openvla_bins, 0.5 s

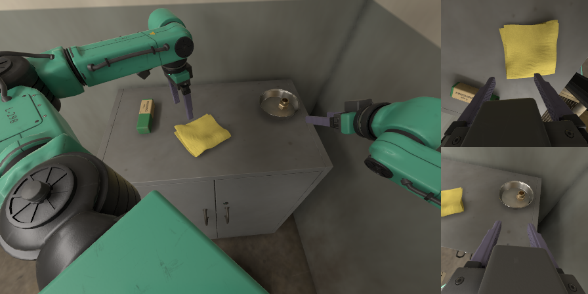R 260 -76 522, -17 -19 97, 97 -19 13, 50. L -117 -124 627, 0 59 81, 57 66 -48, 75. Camera 547, 0 -59 -81

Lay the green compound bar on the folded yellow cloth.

128 128 128 128 128 128 160 93 119 130 129 90 75 230
